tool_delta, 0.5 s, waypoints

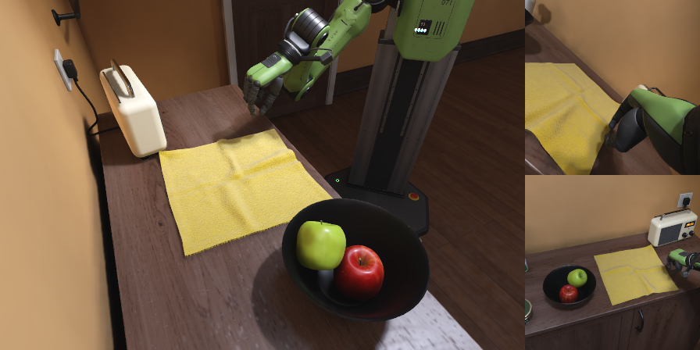R -19 394 686, -24 97 -5, -82 -23 -52, 2, tips 15 35 123, 16 61 124, 6 43 73, -10 40 65. Camera 484, -1 66 75, 100 2 0

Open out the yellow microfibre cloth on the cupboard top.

R499503489500500500509t499493502i499505501m500500502r500500501
